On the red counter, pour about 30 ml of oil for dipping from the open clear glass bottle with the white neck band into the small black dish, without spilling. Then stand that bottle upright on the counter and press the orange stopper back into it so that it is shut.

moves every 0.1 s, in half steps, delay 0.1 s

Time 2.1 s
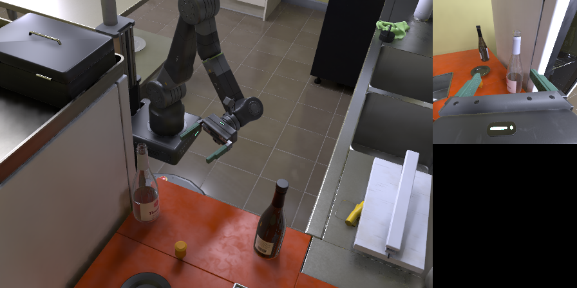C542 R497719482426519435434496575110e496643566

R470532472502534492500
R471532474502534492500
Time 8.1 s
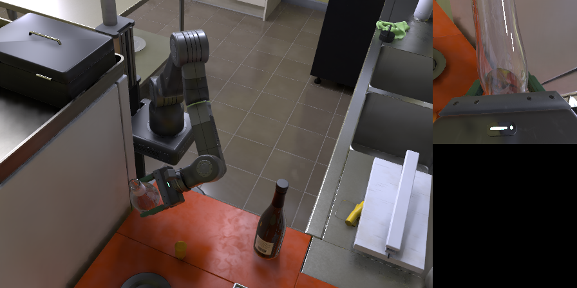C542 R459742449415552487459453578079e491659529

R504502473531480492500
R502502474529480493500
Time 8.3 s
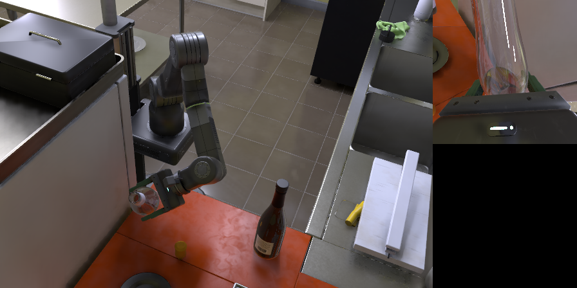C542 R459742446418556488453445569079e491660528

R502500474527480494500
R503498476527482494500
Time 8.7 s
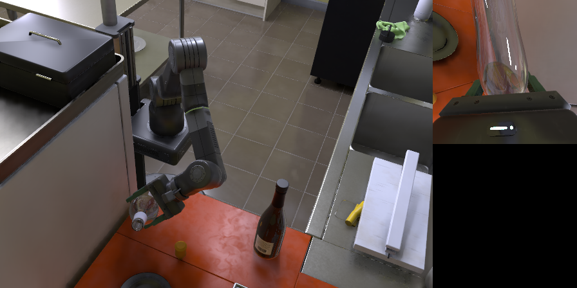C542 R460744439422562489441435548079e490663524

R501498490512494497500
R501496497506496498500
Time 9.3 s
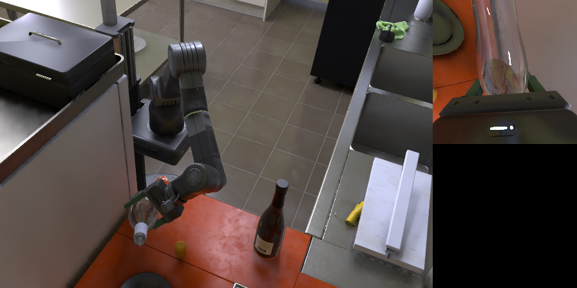C542 R460744437425565491437432538079e490665522

R501498509508500502500
R500502514514500503500
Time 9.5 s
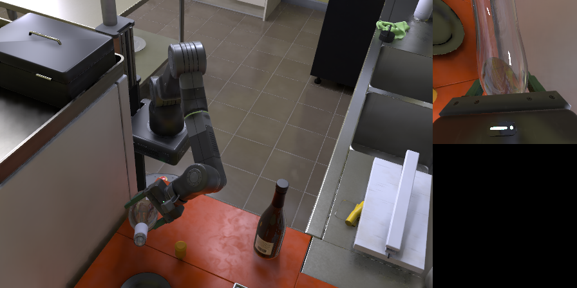C542 R460745437425565491437432537079e490665522

R499508520521500503500
R498514526528500503500
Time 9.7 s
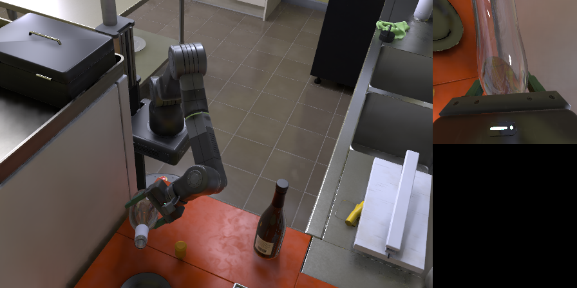C542 R460745438424565494437430534079e490666521

R496516527534500504500
R498518526535500503500
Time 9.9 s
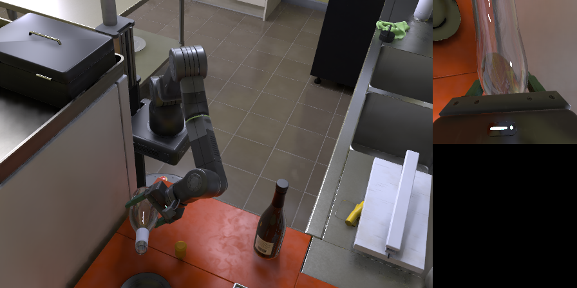C542 R460747440423564501438426526079e491667520

R499518520532500505500
R498516516529500505500
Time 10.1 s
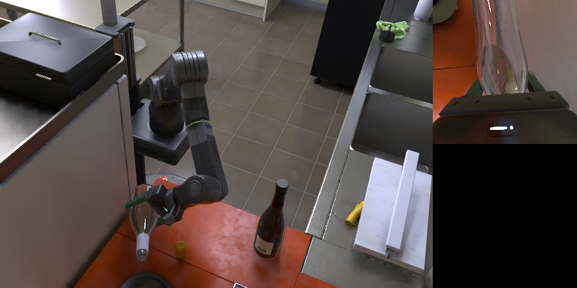C542 R460750443423563510439422516079e492670517

R498512511524500503500
R498506508518500502500
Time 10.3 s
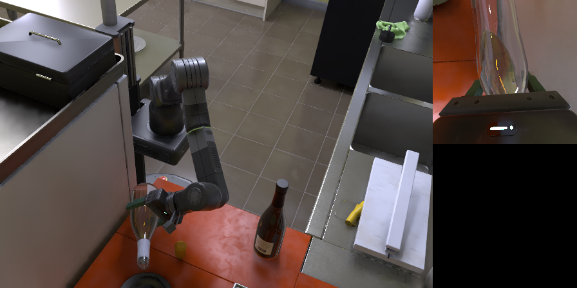C542 R459752444422560517440420506079e493674514

R499504506514500500500
R501502504510500501500
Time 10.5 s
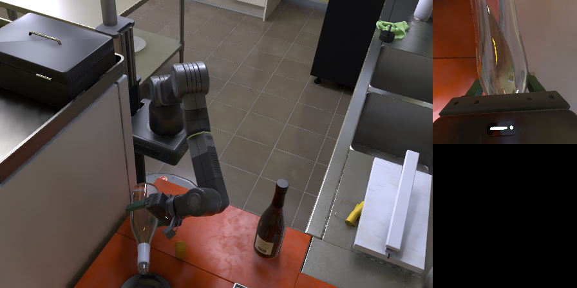C542 R459754445421558521441419501079e493676512

R501502504508500502500
R501500504508500502500
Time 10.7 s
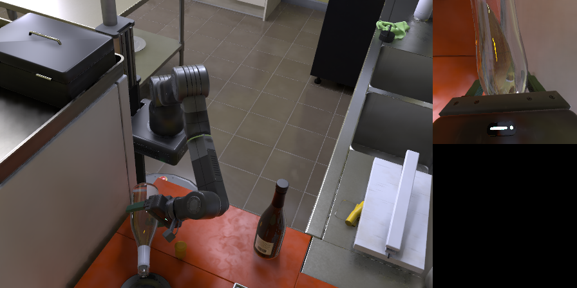C542 R459754445421557523441419497079e493677511

R499498503
R499498503503500501500
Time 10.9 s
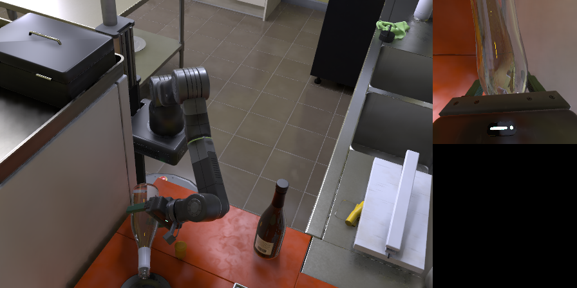C542 R459755445421556525442419495079e493679510

R499496503503500501500
R499496503503500501500
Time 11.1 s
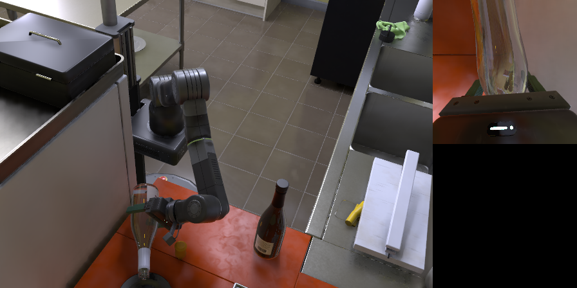C542 R459755445421555526442419494079e493679510

hold
hold
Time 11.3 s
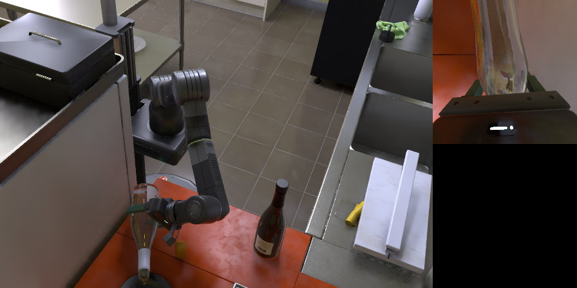C542 R459755445421555526442419493079e494680509

hold
hold
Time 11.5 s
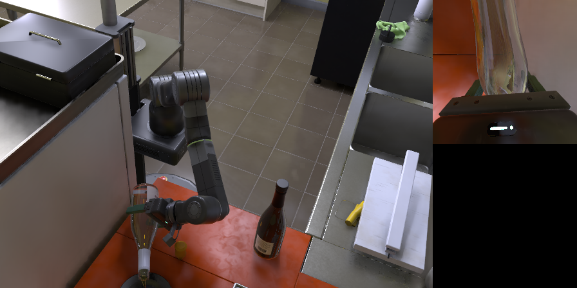C542 R459756445420555526442419493079e494680509

hold
hold
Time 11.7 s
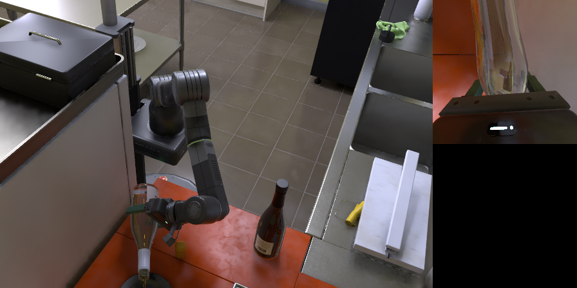C542 R459756445420555526442419493079e494680509

hold
hold
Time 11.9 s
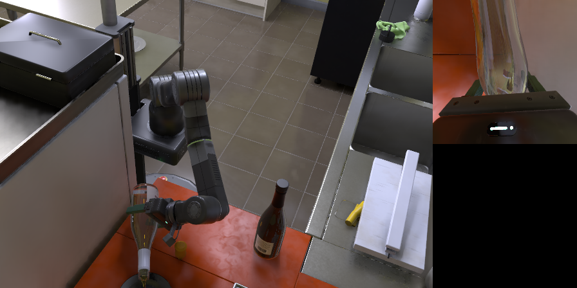C542 R459756445420555526442419493079e494680509

hold
hold
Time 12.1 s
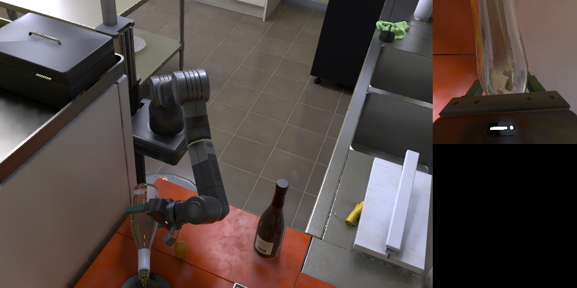C542 R459756445420555526442419493079e494680509

hold
hold
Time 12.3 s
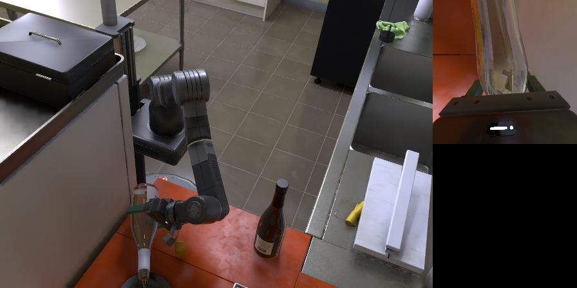C542 R459756445420555526442419493079e494680509

hold
hold
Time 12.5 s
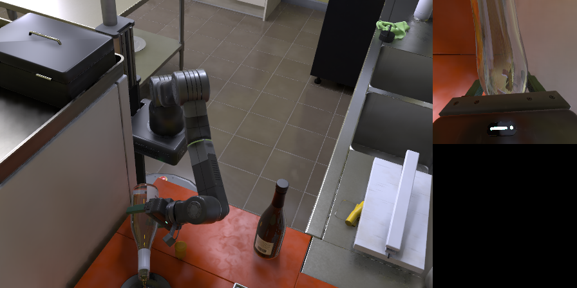C542 R459756445420555526442419493079e494680509

hold
hold
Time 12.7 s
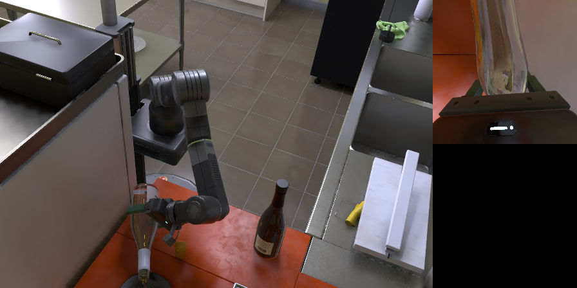C542 R459756445420555526442419493079e494680509

hold
hold
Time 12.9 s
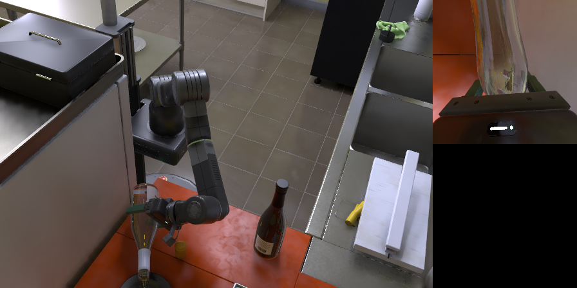C542 R459756445420555526442419493079e494680509

hold
R499492503494500499500
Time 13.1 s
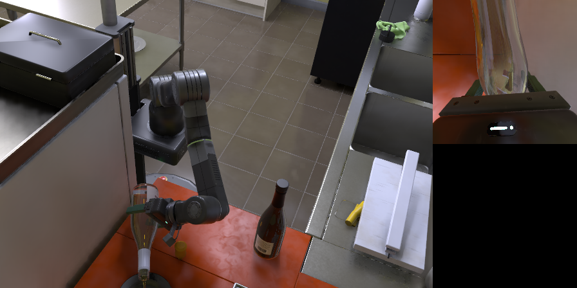C542 R459756445420555526442419493079e494680509

R501488502489500498500
R501484502486500497500
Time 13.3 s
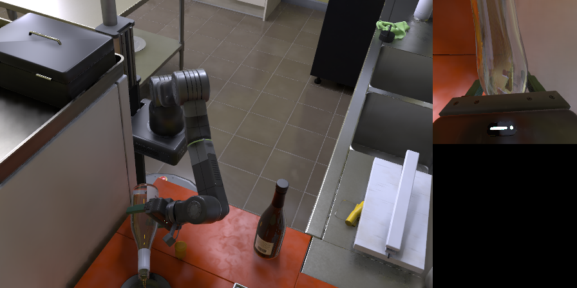C542 R459755445421555526442419494079e493679510

R500480500482500498500
R501478497476500497500
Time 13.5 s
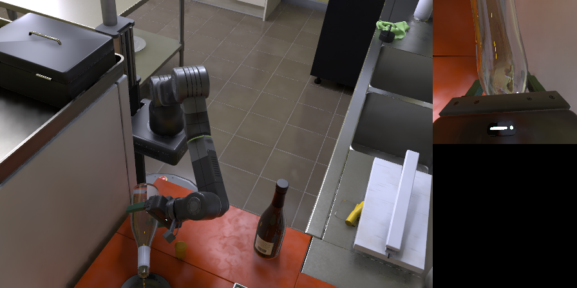C542 R459754445421557523441419498079e493677511

R501476494473500496500
R501472490471500495500
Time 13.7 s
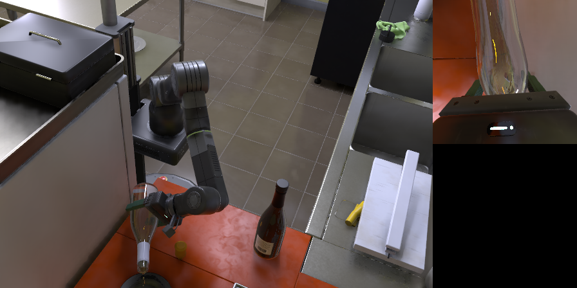C542 R459753444422560517440420506079e492674514

R502470484466500496500
R502470482466500496500
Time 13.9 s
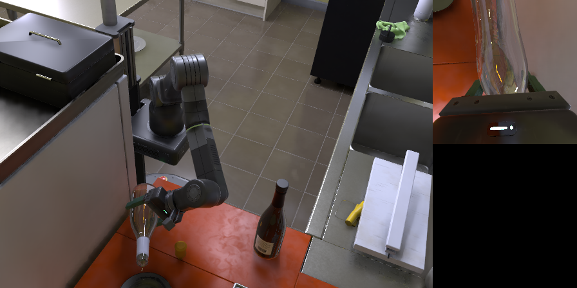C542 R459750443423563510439422515079e492670517

R503472479466500496500
R503476479466498496500
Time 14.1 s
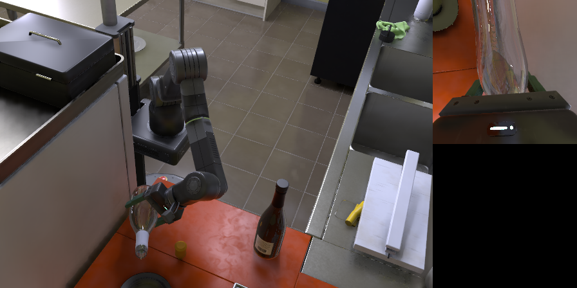C542 R460748441424565502438426525079e491667520

R501480480468496495500
R499484484467496493500
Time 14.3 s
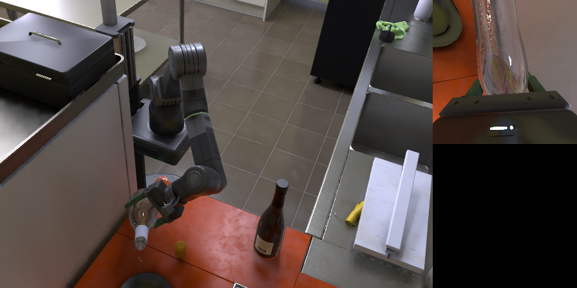C542 R460746438425565492437431535079e490665522

R497490488467496493500
R496490491467494493500
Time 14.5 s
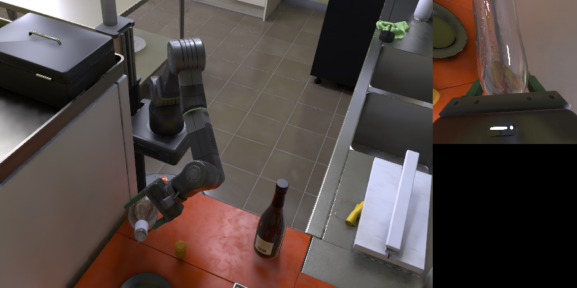C542 R460744436426566483434438542079e489662525

R498490489467494493500
R498490489467494493500
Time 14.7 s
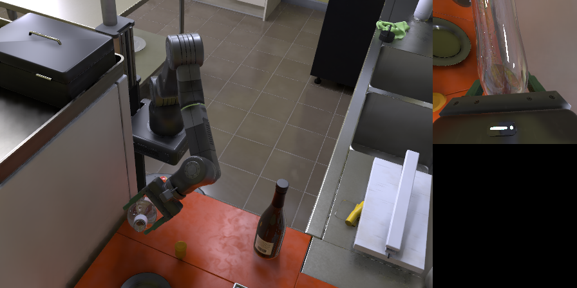C542 R459744434428564473432445549079e488660527

R496492491467494493500
R494490492467494493500
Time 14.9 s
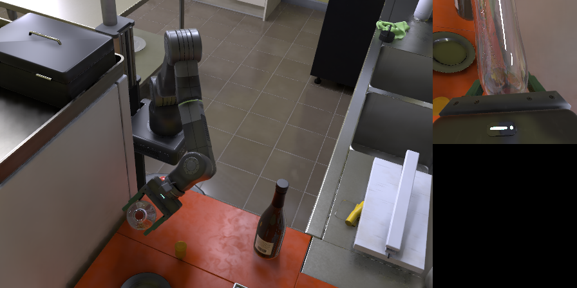C542 R459743432431562463430454554079e486658530

R496490491468494492500
R496490491468494492500
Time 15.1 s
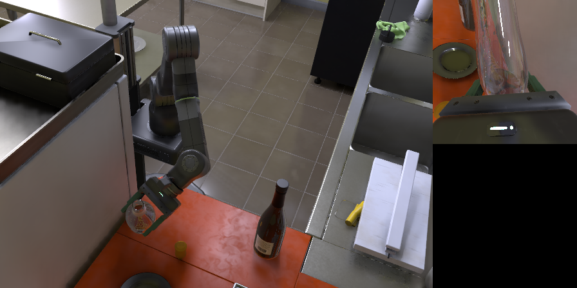C542 R459743431433558453427463558079e484656531

R496490491467494493500
R496488491467494493500
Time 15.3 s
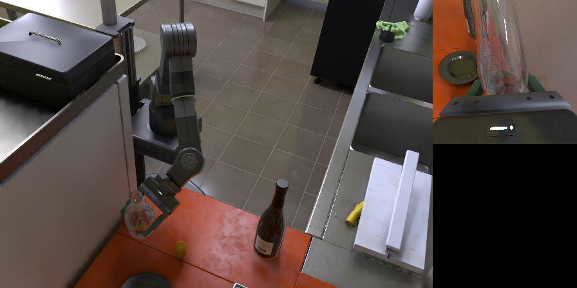C542 R459742429436554445425473560079e482655532

R497490492467494493500
R497500492467494493500
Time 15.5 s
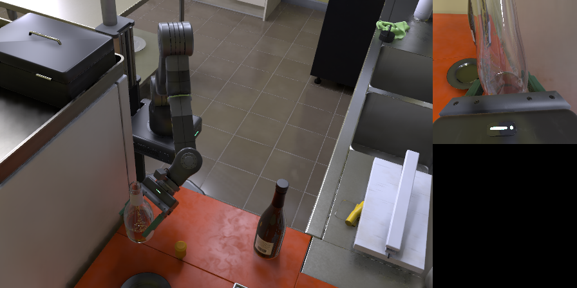C542 R458742428439548437423483561079e480655533

R496514493470494494500
R497534495481496496500
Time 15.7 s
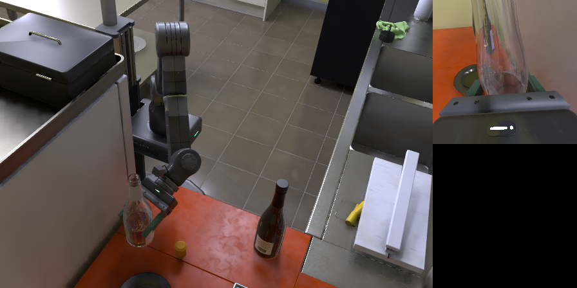C542 R458742427442540430421493561079e478655532

R497546499490498499500
R498540501
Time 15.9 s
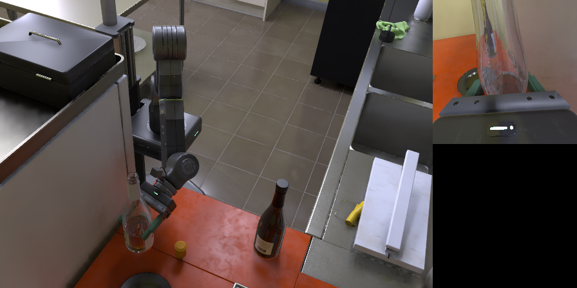C542 R458746426444536425420499560079e477657528

R498526504
R499510506
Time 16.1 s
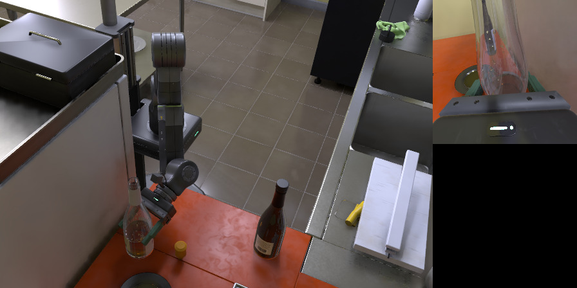C542 R458751426444534425420500560079e476660525

R501500504
hold
